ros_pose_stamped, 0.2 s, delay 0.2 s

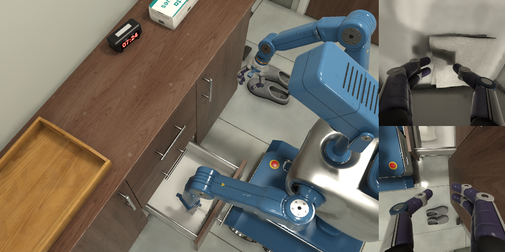R 482 -215 612, 15 24 -96, 99 -3 14, 36, tips 0 -27 145, 12 26 147, -12 26 146. L 466 244 144, 2 -22 -98, 8 -97 22, 43, tips 0 30 145, 12 -30 146, -12 -29 146. Camera 213 629 1955, 25 -36 -90, -85 -53 -2
right_pose: {position: {x: 0.4824, y: -0.2151, z: 0.6122}, orientation: {x: -0.705, y: -0.695, z: -0.137, w: 0.034}}
right_gripper: {position: 0.0359}
right_thumb: {thumb_x: 0.0000, thumb_y: -0.0269, thumb_z: 0.1452}
right_index: {index_x: 0.0115, index_y: 0.0259, index_z: 0.1465}
right_middle: {middle_x: -0.0115, middle_y: 0.0263, middle_z: 0.1463}
left_pose: {position: {x: 0.4662, y: 0.2436, z: 0.1437}, orientation: {x: 0.993, y: 0.042, z: 0.003, w: 0.110}}
left_gripper: {position: 0.0426}
left_thumb: {thumb_x: 0.0000, thumb_y: 0.0302, thumb_z: 0.1452}
left_index: {index_x: 0.0115, index_y: -0.0296, index_z: 0.1460}
left_middle: {middle_x: -0.0115, middle_y: -0.0295, middle_z: 0.1463}

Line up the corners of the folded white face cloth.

right_gripper: {position: 0.0360}
right_thumb: {thumb_x: 0.0000, thumb_y: -0.0267, thumb_z: 0.1452}
right_index: {index_x: 0.0115, index_y: 0.0266, index_z: 0.1466}
right_middle: {middle_x: -0.0115, middle_y: 0.0271, middle_z: 0.1461}
left_pose: {position: {x: 0.4657, y: 0.2487, z: 0.1558}, orientation: {x: 0.993, y: 0.042, z: 0.002, w: 0.108}}
left_gripper: {position: 0.0423}
left_thumb: {thumb_x: 0.0000, thumb_y: 0.0304, thumb_z: 0.1452}
left_index: {index_x: 0.0115, index_y: -0.0303, index_z: 0.1461}
left_middle: {middle_x: -0.0115, middle_y: -0.0293, middle_z: 0.1463}
